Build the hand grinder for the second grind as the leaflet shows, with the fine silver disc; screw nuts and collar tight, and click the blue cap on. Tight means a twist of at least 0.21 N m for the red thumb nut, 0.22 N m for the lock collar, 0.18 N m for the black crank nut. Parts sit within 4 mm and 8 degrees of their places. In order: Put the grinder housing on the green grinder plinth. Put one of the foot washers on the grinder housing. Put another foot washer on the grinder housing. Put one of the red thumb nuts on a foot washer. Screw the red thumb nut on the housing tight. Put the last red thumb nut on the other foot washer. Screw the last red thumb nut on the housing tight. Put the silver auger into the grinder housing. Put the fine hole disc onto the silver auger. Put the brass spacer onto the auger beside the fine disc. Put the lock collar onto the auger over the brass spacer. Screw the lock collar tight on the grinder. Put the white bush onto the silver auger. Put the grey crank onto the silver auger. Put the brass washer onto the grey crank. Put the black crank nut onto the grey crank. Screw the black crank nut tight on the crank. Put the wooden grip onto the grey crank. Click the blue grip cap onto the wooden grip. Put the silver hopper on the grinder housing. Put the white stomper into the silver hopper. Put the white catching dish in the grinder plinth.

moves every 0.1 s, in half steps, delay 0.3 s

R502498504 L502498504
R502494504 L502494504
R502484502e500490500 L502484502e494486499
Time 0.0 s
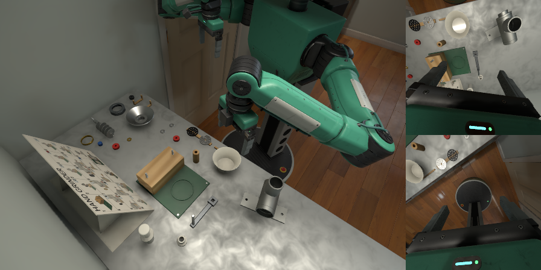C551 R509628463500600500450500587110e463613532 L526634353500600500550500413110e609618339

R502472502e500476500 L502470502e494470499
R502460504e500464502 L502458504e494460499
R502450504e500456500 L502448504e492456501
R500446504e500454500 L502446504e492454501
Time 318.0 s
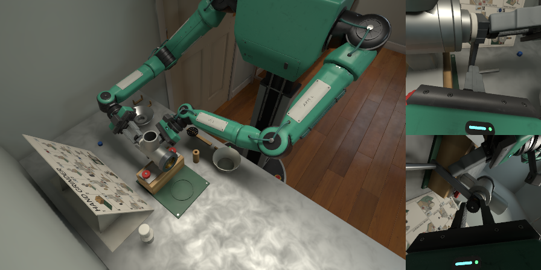C551 R442678384568522430556422529028e458660500 L448697387426547452445500584000e565651363

R504496502500500498515
R504496502500500498510
hold
hold
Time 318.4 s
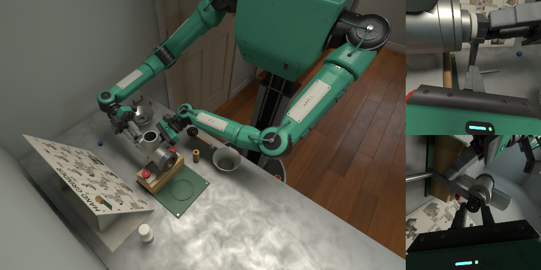C551 R442678384567522429553420526034e458659500 L448697387426547452445500584000e565651363

R504498498
hold
hold
hold
R486490521 L521486514
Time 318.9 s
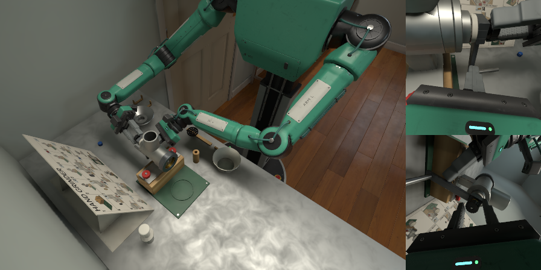C551 R442678384567522429553419525038e458659500 L448697387426547452445500584000e565651363

R472484539502500502500 L542474524504498500500
R485486553503500508500 L558462520523488506500
R515492556505498515504 L568454507547476511500
R561498558504486518500 L584448484561466514500
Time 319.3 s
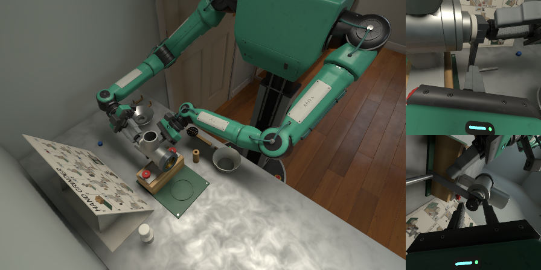C551 R439676388567523429553419525038e457658503 L452695389426548452445499583000e567652362

R601502558501472526500 L596444463565462514500
R614508545496458542500 L602446448561460512500
R612512531490446559500 L604450440557460510500
R601514518485440567500 L607458438552460507500
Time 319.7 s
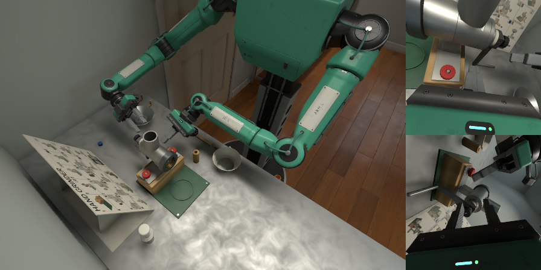C551 R449676401570534437562427529042e457654517 L469684387431559458430463562000e582658356

R595514511481436567500 L609460436548462507500
R588510503477436566504 L609464434546462506500
R583508494475434566500 L611466431542462504500
R576508485474434564500 L614468429540462502500
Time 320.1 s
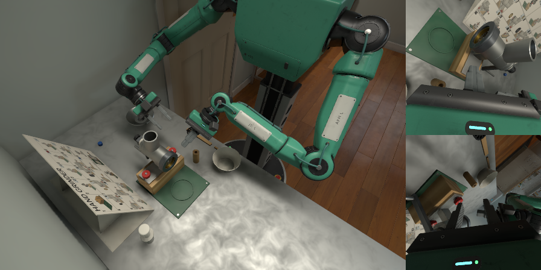C551 R472679406569562462568464563042e454651518 L491674374438571465422442521000e603663350

R566508480472434564500 L612468427538462502500
R559510474472434564500 L610472426534464499500
R551512469474436562500 L608476428532464499500
R542514466476436564500 L607478430532464499500
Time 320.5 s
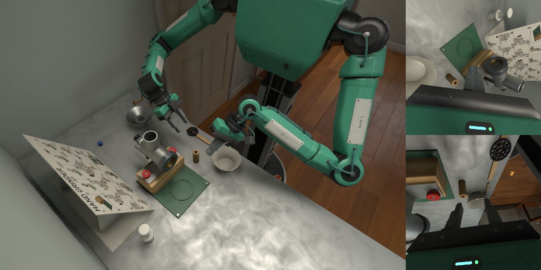C551 R488682403547585476535507593046e452652507 L515667359445578472423439481000e625663347

R532514463478436564500 L605476432530466499500e595476495
R520514460481438567500 L603478430528466499500e593470497
R510516461485440569500 L604480426524468496500e593462499
R502518462489442571500 L604480428520472496500
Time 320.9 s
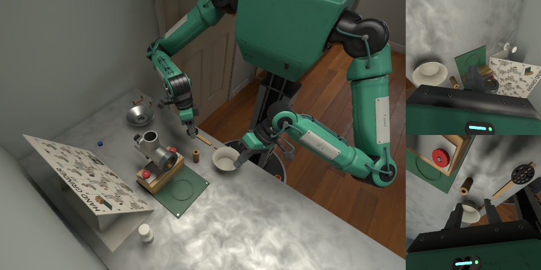C551 R497685396515595474479529593046e451653493 L538662344452585478432448449000e646658345

R497522466493446570500 L603480430516478498500
R496526478497460554500 L605478430508488499500
R495526489499476534500e500496476 L603476434e605426518
R496518498498490516500e499496488 L586478446e582438520
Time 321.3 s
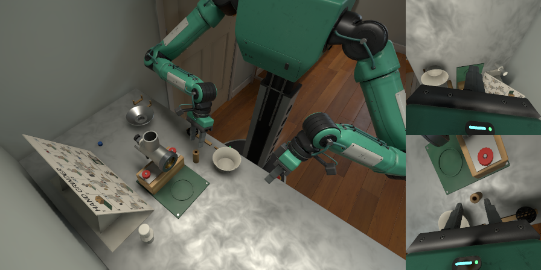C551 R498689388483593466434515574046e451653481 L557659330457588482443458430000e662651345

L558484463
R498500504500500500500 L528490481
L509496495
hold
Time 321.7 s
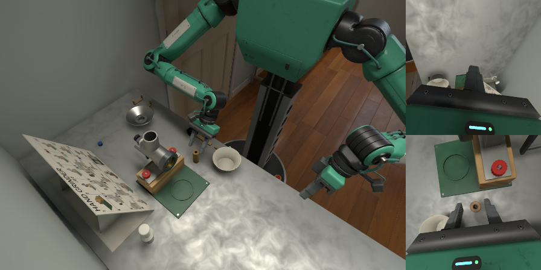C551 R497693385469587461422500562046e451652475 L578654316457589483445459427000e687634350

hold
R502498502
hold
L499498506
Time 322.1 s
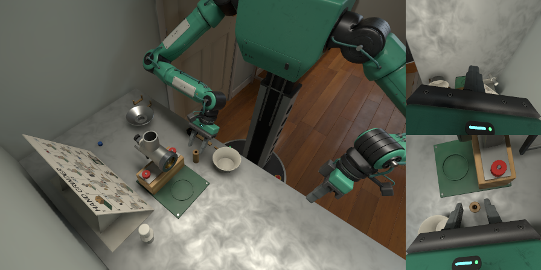C551 R497694385469587461422499562046e451652475 L579654315458589483445460427000e688633350

R498500504 L497498506
hold
hold
L500498504
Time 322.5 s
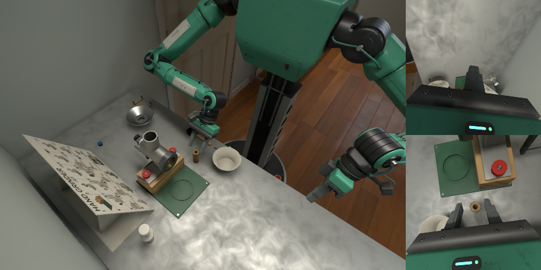C551 R497694385469587461422500562046e451652475 L579654315458589483445460427000e688633350

hold
R500508502
R500524504
R500534504
R499538506
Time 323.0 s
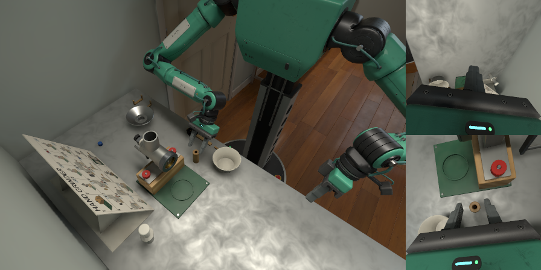C551 R497694385469587461422500562046e451652475 L579654315458589483445460427000e687633350

R500534504
R500530504
R500522504
R500510504
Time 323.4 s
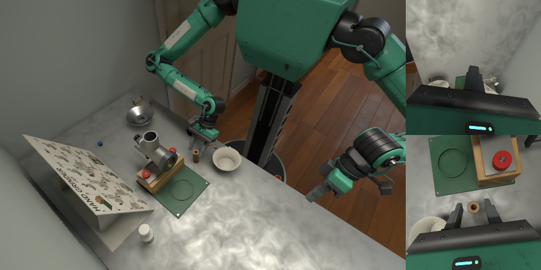C551 R497702386469587462422499563046e453654477 L579654315458589483445460427000e687633350

hold
R502498502498500500460
R500498502498500500460
R500498502500500500462
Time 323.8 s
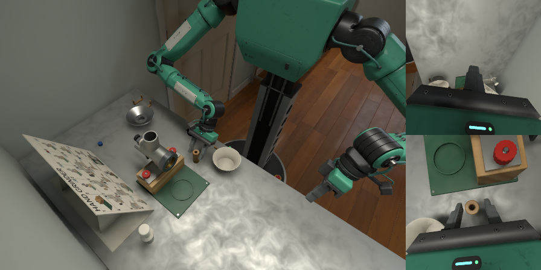C551 R497705386469587461422499562046e454655478 L579654315458589483445460427000e687633350

R500498502
hold
hold
hold
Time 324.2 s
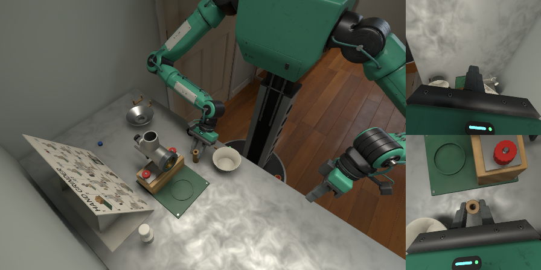C551 R497705386468587461422500562027e454655478 L579654315458589483445460427000e687633350

hold
R498498504
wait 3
R502474502e491488491
R500448504500500498500
R491436507501500486500
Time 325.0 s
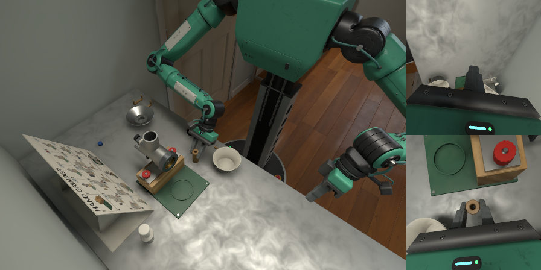C551 R496705386469587461422500563027e454655478 L579654315458589483445460427000e687633350

R478440516505502472500
R447456529518510462500
R417476542533520455500e456446540
R399490548539530450500
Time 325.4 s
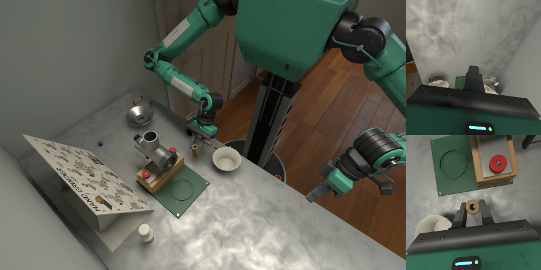C551 R495694387477590463423507563027e449650480 L579654315458589483445460427000e687633350

R391494550537536447500
R389498549534542445500
R391502548528548442500
R393508544520554440500
